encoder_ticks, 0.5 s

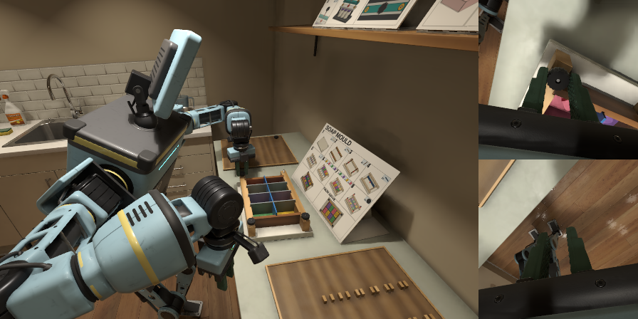R joints 152 69 -112 115 -73 96 59, 420 -360 200, 0 0 -100, -24 -97 0, 22. L joints 110 56 -82 133 90 -95 -166, 370 223 92, 0 0 -100, 88 47 0, 27. Torso joints 418. Base. Camera 519 -677 674, -15 86 -49, 99 15 -4
3776,2835,777,3358,1215,3143,2714,22,3300,2690,1116,3560,3075,969,162,27,418,0,0,2048

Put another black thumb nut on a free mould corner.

3776,2835,777,3359,1215,3143,2714,22,3285,2690,1129,3564,3063,966,572,42,418,0,0,2048
